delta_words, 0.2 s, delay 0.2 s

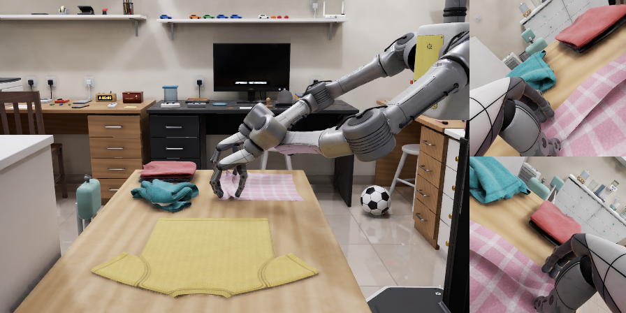R -28 444 1606, -5 100 0, -100 -5 2, 40, tips 14 23 134, 25 79 136, 6 79 136, -12 79 131. L -17 444 1365, -5 100 0, 100 5 -2, 35, tips 14 -26 134, 25 -76 136, 6 -77 135, -11 -77 131. Base. Camera 1222, 0 24 97, 100 0 0

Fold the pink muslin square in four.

R right 1 down 4 near 1 tipaway 0 close 18t501514497i500493499m500496499r500494500 L down 3 tipaway 0 close 3t500498500i500502500m500501500r500503500 B500500500
